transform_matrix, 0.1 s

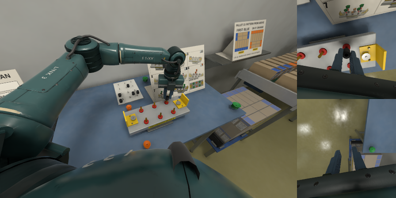R 391 -401 1162, 0 0 -100, 64 77 0, 29. L 496 21 971, 0 0 -100, 22 -98 0, 18. Base. Head 15 46. Camera 107 21 1339, 67 18 -72, 26 -97 0
right matrix: -0.769 0.639 -0.001 0.391 0.639 0.769 0.003 -0.401 0.003 0.001 -1.000 1.162; gripper: 0.029
left matrix: 0.975 0.220 -0.002 0.496 0.220 -0.975 -0.001 0.021 -0.002 0.001 -1.000 0.971; gripper: 0.018
base: 0.000 0.000 0.000
head: 0.262 0.803

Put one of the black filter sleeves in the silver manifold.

right matrix: -0.770 0.639 -0.001 0.391 0.639 0.770 0.003 -0.401 0.003 0.001 -1.000 1.162
left matrix: 0.975 0.220 -0.002 0.496 0.220 -0.975 -0.001 0.021 -0.002 0.001 -1.000 0.968; gripper: 0.000
